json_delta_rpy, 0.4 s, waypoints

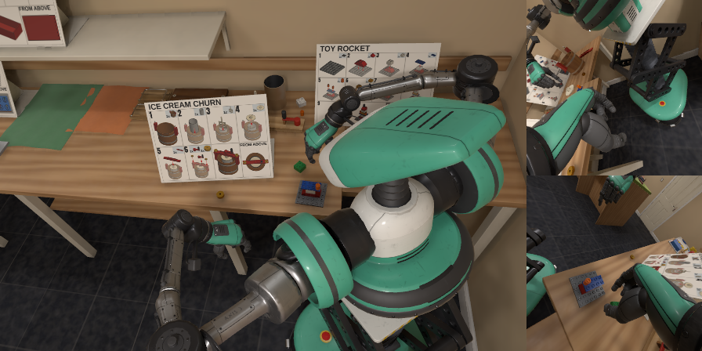R 409 -64 137, 1 -1 -100, 13 99 -1, 17, tips 15 25 125, 15 69 125, 7 44 75, -10 40 66, -21 39 59. L 275 316 122, 0 0 -100, 26 97 0, 29, tips 15 -16 124, 15 -77 125, 6 -43 74, -10 -40 66, -22 -39 59. Base. Camera -219 371 1076, 57 -21 -79, -49 -86 -12

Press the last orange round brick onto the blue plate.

{"right": {"position": {"x": 121.3, "y": -47.5, "z": 3.3}, "rotation": {"roll": -2.3, "pitch": -2.0, "yaw": -26.0}, "thumb": {"thumb_x": 0.1, "thumb_y": -0.1, "thumb_z": 0.0}, "index": {"index_x": -0.1, "index_y": 0.3, "index_z": 0.0}, "middle": {"middle_x": 0.0, "middle_y": -0.1, "middle_z": 0.0}, "ring": {"ring_x": 0.0, "ring_y": 0.0, "ring_z": 0.1}, "little": {"little_x": -0.5, "little_y": 0.0, "little_z": -0.7}}, "left": {"position": {"x": 0.4, "y": -0.2, "z": -0.2}, "grip": 0.31, "thumb": {"thumb_x": -0.1, "thumb_y": -0.1, "thumb_z": 0.0}, "index": {"index_x": 0.0, "index_y": 0.1, "index_z": 0.0}, "middle": {"middle_x": 0.0, "middle_y": -0.9, "middle_z": -0.6}, "ring": {"ring_x": 0.0, "ring_y": 0.1, "ring_z": 0.0}, "little": {"little_x": 0.2, "little_y": 0.1, "little_z": -0.5}}, "base": {"forward": 0.0, "left": -0.1, "turn_left": 0.0}}
